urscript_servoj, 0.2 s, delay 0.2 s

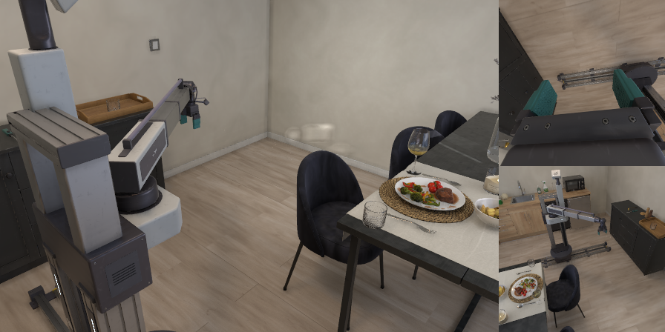R joints -41 227 230 0 -90 41, 695 565 132, 0 0 -100, 0 -100 0, 94. Torso joints 645. Base. Camera -402 -905 786, 65 62 -44, 69 -72 0
servoj([-0.7195, 0.227, 0.230, -0.0001, -1.5712, 0.7197])
rq_move(0)
set_torso([0.645])
set_base([0.000, 0.000, 0.0000])

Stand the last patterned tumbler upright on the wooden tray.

set_base([0.000, -0.104, 0.0001])
